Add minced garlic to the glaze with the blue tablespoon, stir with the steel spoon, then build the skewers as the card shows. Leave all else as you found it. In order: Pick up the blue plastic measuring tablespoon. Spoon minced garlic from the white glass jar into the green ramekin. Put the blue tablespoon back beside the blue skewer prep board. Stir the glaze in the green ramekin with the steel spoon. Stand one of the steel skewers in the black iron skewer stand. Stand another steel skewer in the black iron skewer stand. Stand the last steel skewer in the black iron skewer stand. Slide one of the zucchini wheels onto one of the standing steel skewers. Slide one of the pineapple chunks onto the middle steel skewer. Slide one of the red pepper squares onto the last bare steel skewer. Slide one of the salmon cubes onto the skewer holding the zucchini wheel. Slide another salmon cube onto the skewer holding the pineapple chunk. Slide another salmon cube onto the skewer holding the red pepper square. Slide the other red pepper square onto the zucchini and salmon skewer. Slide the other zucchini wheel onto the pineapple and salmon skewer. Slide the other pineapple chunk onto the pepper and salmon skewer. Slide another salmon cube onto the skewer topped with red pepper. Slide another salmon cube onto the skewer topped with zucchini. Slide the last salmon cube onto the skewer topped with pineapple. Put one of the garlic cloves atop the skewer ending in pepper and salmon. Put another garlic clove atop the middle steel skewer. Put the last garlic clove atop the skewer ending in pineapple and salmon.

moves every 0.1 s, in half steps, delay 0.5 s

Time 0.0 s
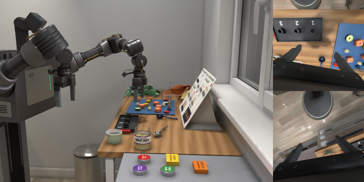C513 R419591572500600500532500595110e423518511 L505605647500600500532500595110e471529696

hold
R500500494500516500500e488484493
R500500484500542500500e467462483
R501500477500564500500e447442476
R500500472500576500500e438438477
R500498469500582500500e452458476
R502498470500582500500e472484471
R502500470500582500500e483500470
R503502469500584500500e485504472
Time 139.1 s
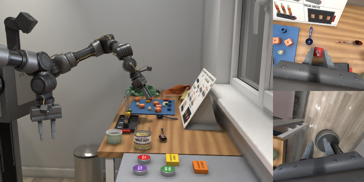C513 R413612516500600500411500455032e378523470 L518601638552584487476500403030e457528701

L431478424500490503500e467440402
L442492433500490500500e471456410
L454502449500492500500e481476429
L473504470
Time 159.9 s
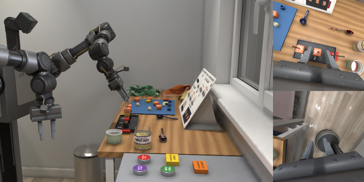C513 R413612516500600500411500455032e378523469 L489594624553585496492500400045e452509682

L555540587500496500500e500548568
L555540587500496500500
L553538586501496498500
L555538587500494497500
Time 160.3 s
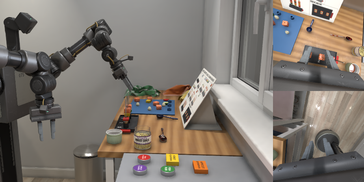C513 R413612516500600500411500455032e378523469 L498587637553585497494500400045e450512697

L553538586e497564557
L555538587500496500500e496562551
L553538586500496500500e496564546
L554538585501494498500
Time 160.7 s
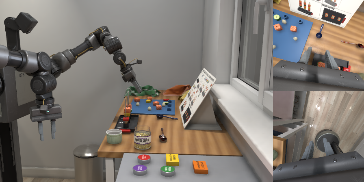C513 R413612516500600500411500455032e378523469 L509595655553585498497500400045e449522711

L554542585
L551544576500496500500
L542550553
L529550527500498497500e507538504
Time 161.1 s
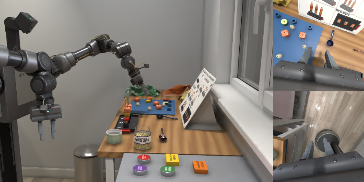C513 R413612516500600500411500455032e378523469 L519603671553585500500500400045e449531719

L516534508e506530502
hold
L500498497
hold
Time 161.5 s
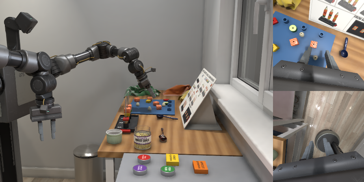C513 R413612516500600500411500455032e378523469 L531613689552585502503500400045e448543725

L500504500
L506524500
L511546499
L514552499
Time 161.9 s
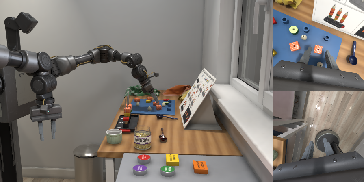C513 R413612516500600500411500455032e378523469 L534618692553585502504500400045e449546726

L513544500
L506526500
hold
hold
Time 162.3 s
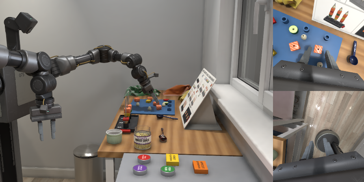C513 R413612516500600500411500455032e378523469 L535621692553585502504500400045e450549725

L500498500500500500482
L500500500
hold
hold
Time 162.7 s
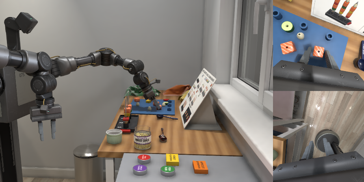C513 R413612516500600500411500455032e378523469 L537629692553585502504500400045e452552723

hold
hold
L498494499500500500495
L493468489
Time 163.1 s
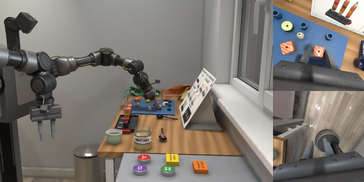C513 R413612516500600500411500455032e378523469 L537629691553585502504500400036e452552723

L486442473
L470434446500502500500
L455440420500504500500
L448448407e510460472
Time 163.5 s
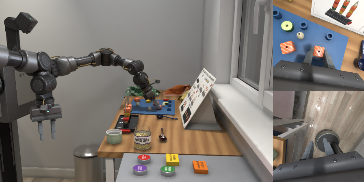C513 R413612516500600500411500455032e378523469 L537629692553585502504500400031e452551724

L449452405500504503500e514454462
L448452407500504503500
L445450407
L445450404500504500500e515448442
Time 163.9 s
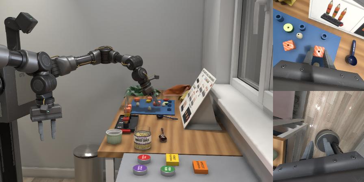C513 R413612516500600500411500455032e378523470 L532619684553584501503500400031e451546722

L446450403e510434432
L448450407500504500500e505430429
L446450405e499422421
L446452408500504503500e494428420
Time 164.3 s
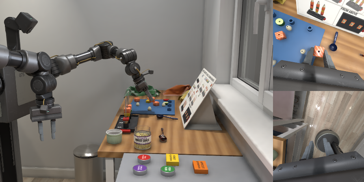C513 R413612516500600500411500455032e378523470 L522609665553585500500500400031e454537714

L448452407500504503500e487428416
L446452405500504500500e481430414
L445456404500504500500e481440411
L442468402500504500500e482454409
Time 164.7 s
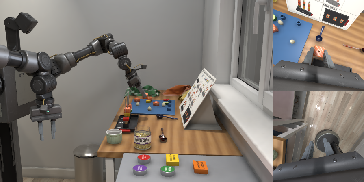C513 R413612516500600500411500455032e378523470 L511598646554584499498500400031e456523700

L446480403500504500500e473454404
L451494415500504500500e474462413
L461500431e483478431
L477502459499502502500
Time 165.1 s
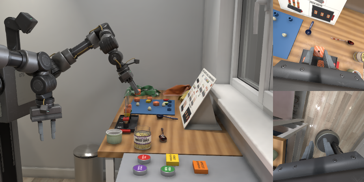C513 R413612516500600500411500455032e378523470 L500588626553585498495500400031e452509682

hold
hold
hold
hold
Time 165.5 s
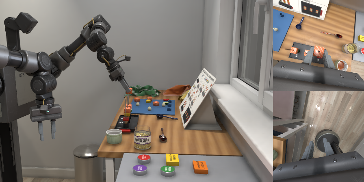C513 R413612516500600500411500455032e378523470 L489585607553585496493500400031e448502664

hold
L497512500
L499522502
L499528502
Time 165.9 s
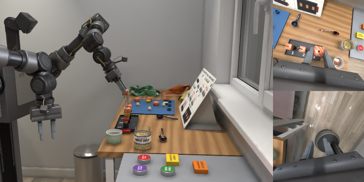C513 R413612516500600500411500455032e378523469 L488585604553585496492500400031e448502662

L499530502
L500540500
L500552500
L500566500
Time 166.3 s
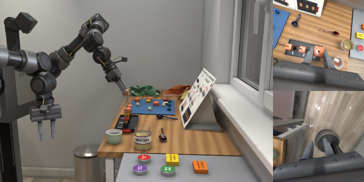C513 R413612516500600500411500455032e378523469 L487587604553585496492500400031e449503662

L500576500
L500578500e526544475
L500572500e522540477
L497552500
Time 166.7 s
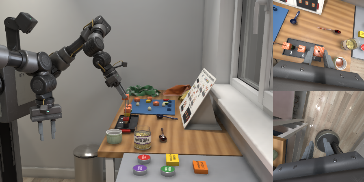C513 R413612516500600500411500455032e378523469 L487594604553585496492500400031e452507660

L497532500
L499514502
hold
L500500500
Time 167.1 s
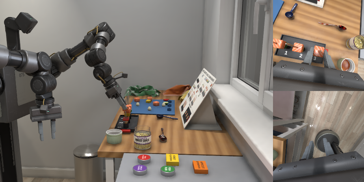C513 R413612516500600500411500455032e378523469 L487609604553585496492500400031e458516655

hold
L500500500500500500514
hold
hold
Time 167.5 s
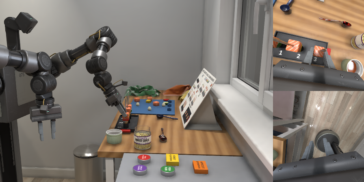C513 R413612516500600500411500455032e378523469 L487616604553585496492500400031e459519654

hold
L500494500
L500464500
L500428500
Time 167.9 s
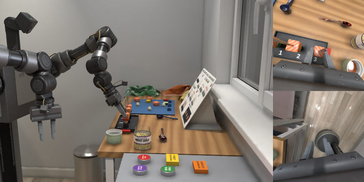C513 R413612516500600500411500455032e378523469 L487616604553585496492500400041e459519654

L498400499
L499390504e457434529
L509394521500496500500e458438541
L521410544501492498500
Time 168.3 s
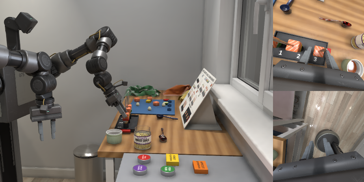C513 R413612516500600500411500455032e378523469 L487615604553585496492500400045e458518655

L535450574501488498500
L545488595501484498500
L551516608501482498500
L550528605501482496500e510524566
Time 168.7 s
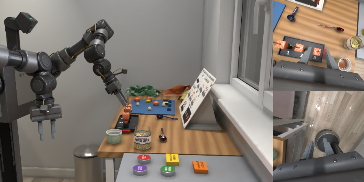C513 R413612516500600500411500455032e378523469 L487594605553585496493500400045e450505662

L548534605501482496500e509528565
L546532604501482496500e507530563
L546528604503480497500
L549526606503480497500
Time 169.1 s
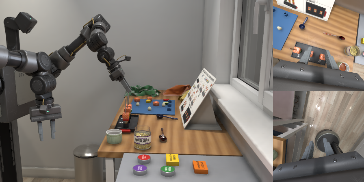C513 R413612516500600500411500455032e378523469 L495586621554584501502500400045e450504677

L549526609503480497500
L548522608501482496500
L548520605501482496500e495530556
L548520605501482496500e495538556
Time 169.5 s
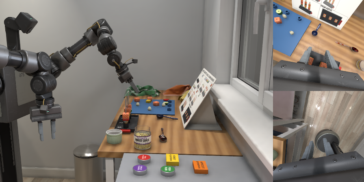C513 R413612516500600500411500455032e378523469 L505592642555583509515501401045e451510690

L548520605501482496500e498548556
L548520608501480496503e498550553
L548520608503480497500e500552547
L548520608503482497500
